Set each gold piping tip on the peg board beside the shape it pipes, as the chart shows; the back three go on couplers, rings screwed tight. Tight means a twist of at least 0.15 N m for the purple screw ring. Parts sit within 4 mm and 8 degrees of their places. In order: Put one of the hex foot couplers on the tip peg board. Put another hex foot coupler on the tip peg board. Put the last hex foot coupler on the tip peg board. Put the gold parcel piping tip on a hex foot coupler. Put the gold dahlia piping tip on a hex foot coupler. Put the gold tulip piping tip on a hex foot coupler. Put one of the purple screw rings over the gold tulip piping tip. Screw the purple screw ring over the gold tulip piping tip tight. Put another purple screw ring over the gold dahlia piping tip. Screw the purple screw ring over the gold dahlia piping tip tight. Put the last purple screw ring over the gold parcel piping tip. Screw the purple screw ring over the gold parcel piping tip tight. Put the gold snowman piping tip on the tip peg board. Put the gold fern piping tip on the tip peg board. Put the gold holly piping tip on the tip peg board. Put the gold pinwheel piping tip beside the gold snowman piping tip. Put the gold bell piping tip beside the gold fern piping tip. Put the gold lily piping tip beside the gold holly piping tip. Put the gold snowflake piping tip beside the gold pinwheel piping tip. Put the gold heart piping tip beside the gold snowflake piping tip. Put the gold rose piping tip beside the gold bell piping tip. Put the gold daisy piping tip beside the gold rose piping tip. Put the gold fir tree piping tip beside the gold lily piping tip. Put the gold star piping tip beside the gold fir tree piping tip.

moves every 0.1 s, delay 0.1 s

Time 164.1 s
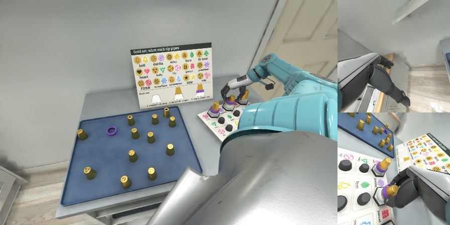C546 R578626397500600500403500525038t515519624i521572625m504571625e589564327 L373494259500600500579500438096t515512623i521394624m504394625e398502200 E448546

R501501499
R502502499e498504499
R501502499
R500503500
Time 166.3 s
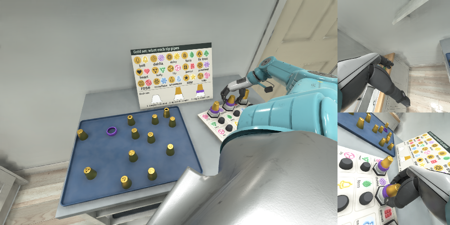C546 R579629396500600500404500528038t514519624i521572625m504571625e591560327 L373494259500600500579500438096t515512623i521394624m504394625e398502200 E448546

R500501500500518500500t504518497i500487497m501494499
R500500500500519500500e515495482
R500500500500520500500
R500501500500520500500
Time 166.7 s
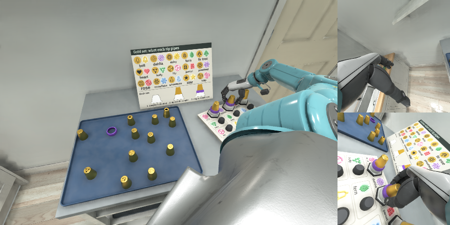C546 R579629396500600500415500552038t514519624i521572625m504571626e598558319 L373494259500600500579500438096t515512623i521394624m504394625e398502200 E448546

R500501500500520500500
R500501500500520500500
R500501500500519500500
R500501500500519500500
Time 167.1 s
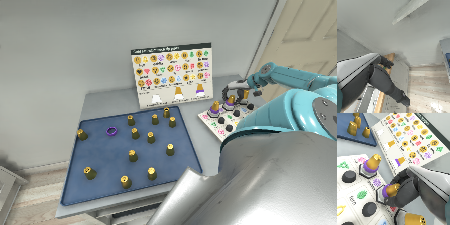C546 R579629397501600500431501572038t514519624i522572625m504571626e601555315 L373494259500600500579500438096t515512623i521394624m504394625e398502200 E448546

R500501500500520500500
R500501500500520500500
R500500500500519500500
R500500500500518500500
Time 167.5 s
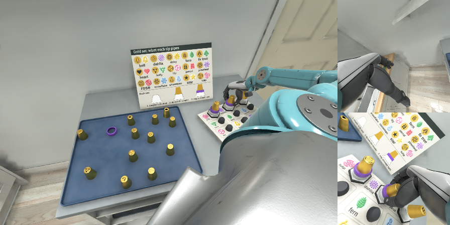C546 R579629397501600500454501589038t515519624i522572625m504571626e603548314 L373494259500600500579500438096t515512623i521394624m504394625e398502200 E448546

R500500500500518500500
R499501499500517501500
R499501499500517501500
R499501500500518500500
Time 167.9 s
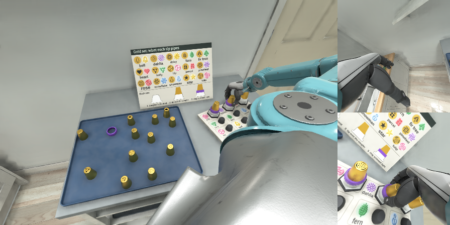C546 R579629397500600500481500598038t515519624i522572625m504571626e602538318 L373494259500600500579500438096t515512623i521394624m504394625e398502200 E448546

R499501500500519500500
R499501500500520500500t504519496m500494498
R499501500500520500500
R499501501500520500500
